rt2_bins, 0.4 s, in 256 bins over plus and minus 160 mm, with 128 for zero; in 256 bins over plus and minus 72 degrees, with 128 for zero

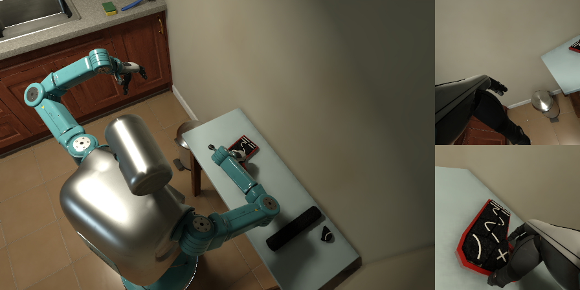R 516 -139 836, 0 0 -100, 91 -42 0, 56, tips 16 -1 124, 15 95 126, 6 43 72. L 431 368 1130, 0 0 -100, -100 0 0, 96, tips 15 12 123, 21 -106 124, 4 -106 125. Base. Camera -90 -367 2055, 45 25 -86, 58 -82 6

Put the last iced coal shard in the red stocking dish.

0 128 127 139 128 128 128 107 128 129 128 128 128 128 128 128 129 128 128 128 128 128 128 0 128 128 128 128 128 128 128 128 128 128 128 128
